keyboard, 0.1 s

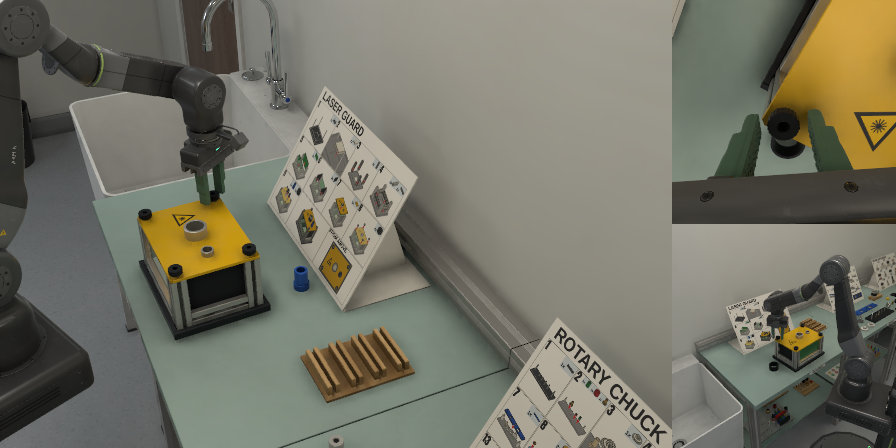R -259 893 1407, 0 100 0, -49 0 -87, 39. Base. Camera 1923, -1 57 82, 100 1 0

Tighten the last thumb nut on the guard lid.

> q11
